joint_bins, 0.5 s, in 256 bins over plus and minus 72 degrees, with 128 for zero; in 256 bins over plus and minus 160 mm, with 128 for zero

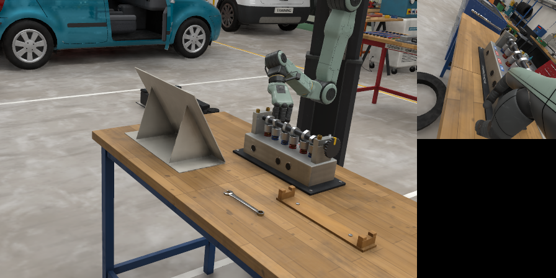R joints 41 1 122 33 -101 -48, 457 -169 942, 1 0 -100, 94 35 1, 14, tips 19 33 148, 21 79 150, 8 52 90, -14 48 80. Torso joints 703. Base. Camera 2314 -58 1549, -92 -20 -35, -23 97 7

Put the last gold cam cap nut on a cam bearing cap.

142 125 119 132 129 108 31 128 128 128 128 128 128 128 128 128 128 128 128 128 128 128 128
